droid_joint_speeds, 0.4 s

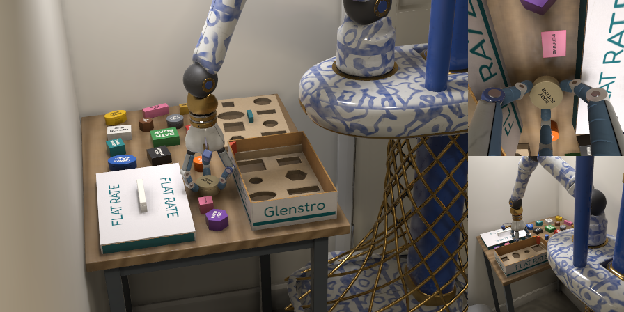R joints -21 49 1 104 0 27 57, 486 174 29, 0 1 -100, 82 -57 0, 51, tips 0 -33 147, 30 17 147, -29 17 147. Torso joints 595. Base. Camera 656 1690 959, -13 -86 -50, -98 18 -5

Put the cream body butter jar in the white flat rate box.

[0.00, -0.14, 0.00, 0.04, 0.01, 0.11, 0.01, 0.76, 0.000, 0.014, -0.007, -0.022, -0.013, -0.009, 0.022, -0.012, -0.010, 0.000, 0.000, 0.000, 0.000]
